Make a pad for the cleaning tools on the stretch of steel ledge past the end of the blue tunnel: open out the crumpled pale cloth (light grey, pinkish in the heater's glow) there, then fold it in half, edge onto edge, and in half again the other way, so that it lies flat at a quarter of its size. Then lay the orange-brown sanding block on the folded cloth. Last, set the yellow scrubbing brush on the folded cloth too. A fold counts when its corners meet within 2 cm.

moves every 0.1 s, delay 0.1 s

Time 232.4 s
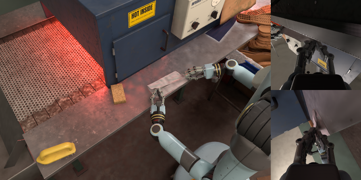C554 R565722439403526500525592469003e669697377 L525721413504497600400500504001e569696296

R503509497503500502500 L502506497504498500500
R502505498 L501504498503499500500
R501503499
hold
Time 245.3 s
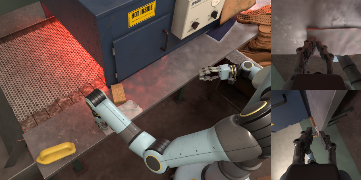C554 R583719437403523501521593472020e689694375 L460728368504600502579496561003e517677313

L471501477
L473501478498500502500
L476500480
L480500483
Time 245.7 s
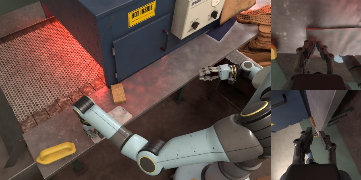C554 R583719437403523501521593472020e689694375 L448728359501600500579499561003e512672311

L485500488500500501500
L490500492
L495500496
hold
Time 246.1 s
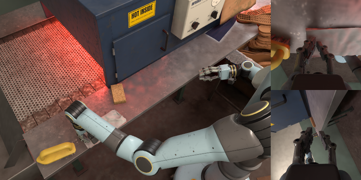C554 R583719437403523501521593472020e689694375 L442728354500600500579500561003e508669310

hold
L500496500500500500505
L501491501500500500513
L504486504
L508484506500499500514
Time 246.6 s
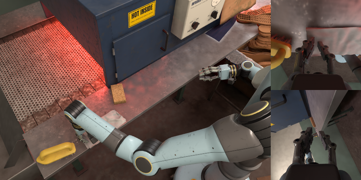C554 R583719437403523501521593472020e689694375 L442727354500600500579500561015e508669309

L512486510
L515489513500498500518
L517492515
L518494516500498500510
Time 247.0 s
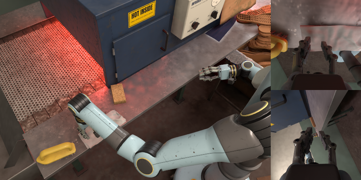C554 R583719437403523501521593472020e689694375 L447721358500600500578500562035e509670309

L520498516
L520504517
L517510515
L513514512
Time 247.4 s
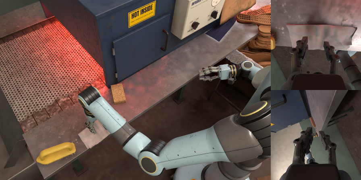C554 R583719437403523501521593472020e689694375 L455720365499600500577501564045e514674312

L508517506
L504517502
L501513500
L500508500500500500503
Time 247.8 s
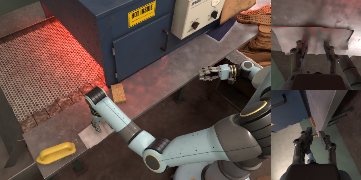C554 R583719437403523501521593472020e689694375 L459727368500600500577500564045e517677314

L500504500500500500497
L500504499500501500490
hold
L500504499499499500490
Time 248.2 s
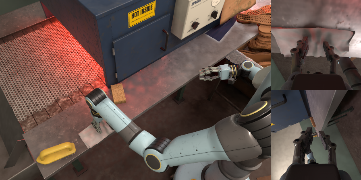C554 R583718437403523501521593472020e689694375 L459728369500600500577500563038e517677314

L500504499499499500490
L501504499500501500490
L501504499500500500490
L500504499500499500490
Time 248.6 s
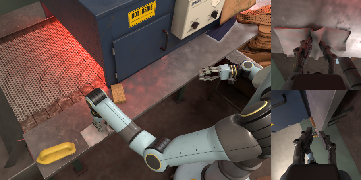C554 R583719437403523501521593472020e689694375 L459728369499600500577500563020e517677314

L500504499500500499492
L500503499499501499495
L500503499499500500500
hold
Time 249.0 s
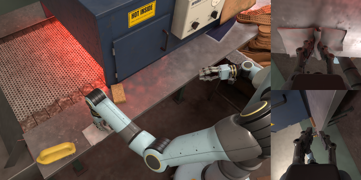C554 R583718437403523501521593472020e689694375 L459728369500600500577500563003e517677315

hold
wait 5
L501500499
L501496499
L500490499
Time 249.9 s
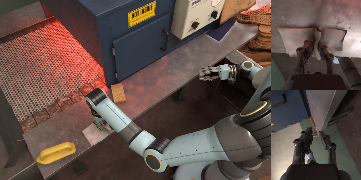C554 R583719437403523501521593472020e689694375 L459728368500600500577500564003e517677314

L500483500
L500480500
L500479500
L499477500501499500500
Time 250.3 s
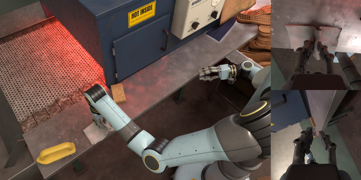C554 R583718437403523501521593472020e689694375 L459721368499600500577501564003e516676314

L499475501
L499473501501498501500
L498473502501497501500
L497477502501495501500
